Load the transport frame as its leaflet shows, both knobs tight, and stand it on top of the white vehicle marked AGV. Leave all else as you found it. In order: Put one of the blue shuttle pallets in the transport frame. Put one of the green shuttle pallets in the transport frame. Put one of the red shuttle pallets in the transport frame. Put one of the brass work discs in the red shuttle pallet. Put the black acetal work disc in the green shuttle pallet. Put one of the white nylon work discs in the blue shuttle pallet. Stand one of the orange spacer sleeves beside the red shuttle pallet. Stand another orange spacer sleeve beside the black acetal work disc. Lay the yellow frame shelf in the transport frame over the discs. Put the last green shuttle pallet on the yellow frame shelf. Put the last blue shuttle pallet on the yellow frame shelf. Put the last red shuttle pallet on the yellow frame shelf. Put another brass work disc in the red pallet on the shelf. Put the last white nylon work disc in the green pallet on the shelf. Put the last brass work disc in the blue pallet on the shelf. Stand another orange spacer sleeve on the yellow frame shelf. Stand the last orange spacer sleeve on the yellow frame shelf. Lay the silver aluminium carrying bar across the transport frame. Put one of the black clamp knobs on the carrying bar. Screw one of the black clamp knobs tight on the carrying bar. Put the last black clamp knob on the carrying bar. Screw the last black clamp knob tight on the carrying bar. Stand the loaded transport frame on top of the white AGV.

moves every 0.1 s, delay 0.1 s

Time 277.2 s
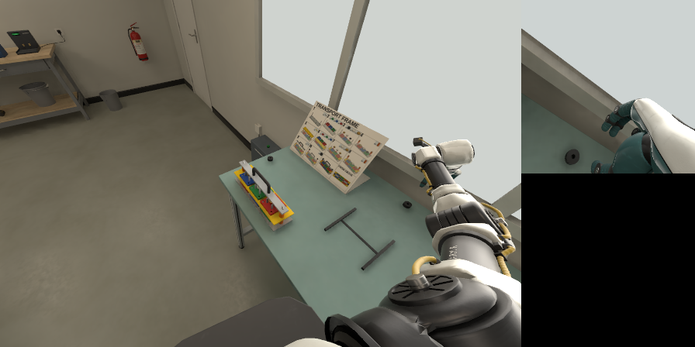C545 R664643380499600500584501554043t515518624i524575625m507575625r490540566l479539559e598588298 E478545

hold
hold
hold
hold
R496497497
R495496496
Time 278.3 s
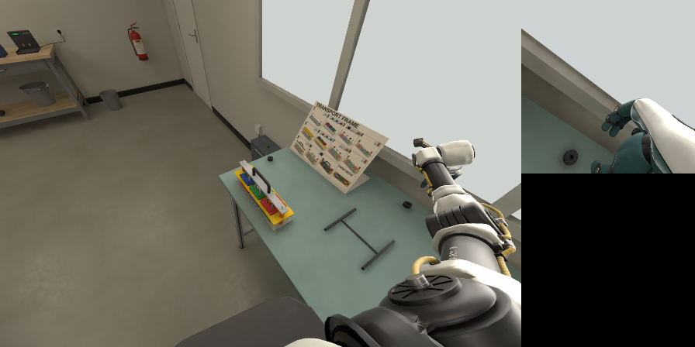C545 R663643379499600500584501554043t515518624i524575625m507575625r490540566l479539559e599588296 E478545

R498500498
R498505497e498508503
R497513497e499516501
R497521497e499524502
R498525499e496526505
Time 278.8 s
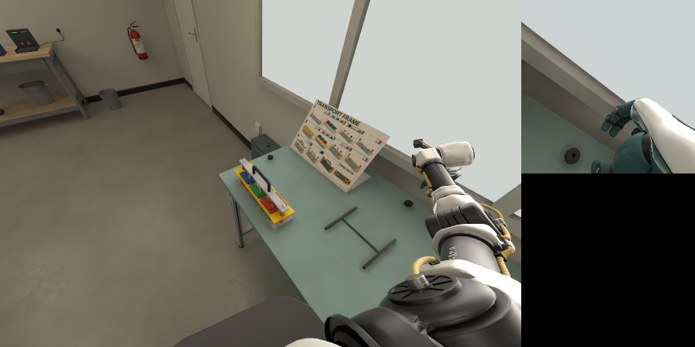C545 R664644379499600500584501554043t515518624i524575625m507575625r490540566l479539559e599588296 E478545

R498526498500500499500e496526505
R497523498e497524503
R498517498e499521502
R498516497e500521502
R498517497e501520501
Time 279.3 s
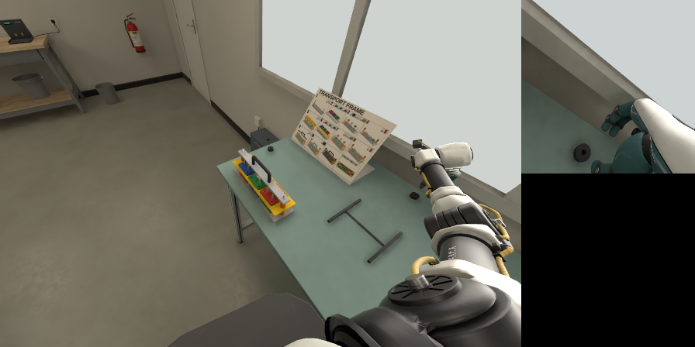C546 R664645377500600500584500554043t515518624i524575625m507575625r490540566l479539559e600589295 E478545

R498517497e500520501
R498517498e500520502
R498516498e501520501
R498515498e503519499
R498509497e506515497
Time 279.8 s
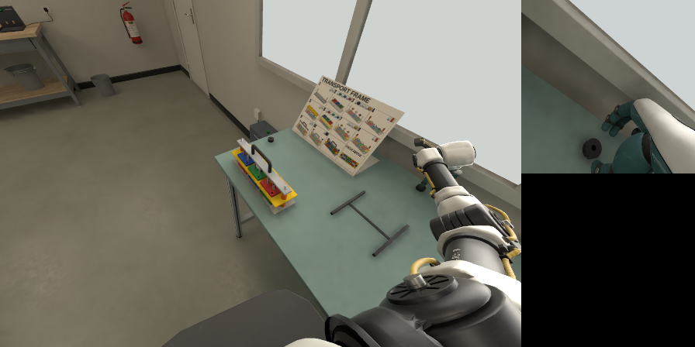C547 R665644375500600500584500554043t515518624i524575625m507575625r490540566l479539559e603587291 E478545

Re504508498
hold
hold
hold
R498499498
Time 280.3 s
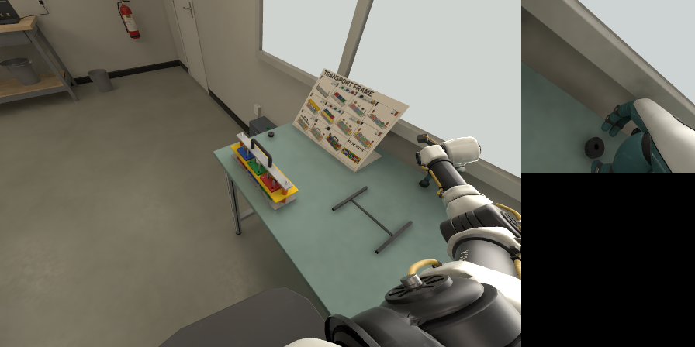C548 R666641374500600500584500554043t515518624i524575625m507575625r490540566l479539559e605586289 E478545

hold
R499505498
R500515498501501500500
R499519499
R498516499500500500500
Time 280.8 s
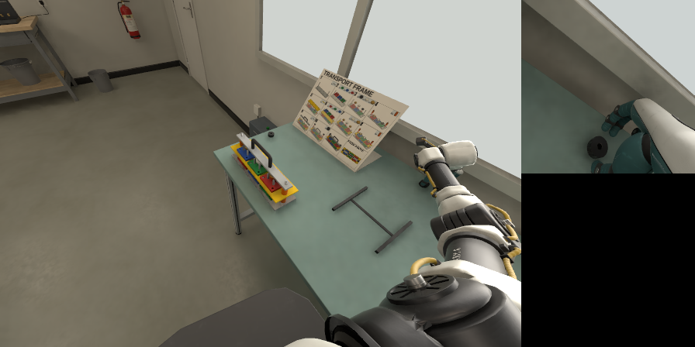C548 R666646375500600500585500553043t515518624i524575625m507575625r490540566l479539559e602588291 E478545

R497508499
hold
hold
hold
Rt500507500i500493500m500493500
Rt500504500i500498500m500498500
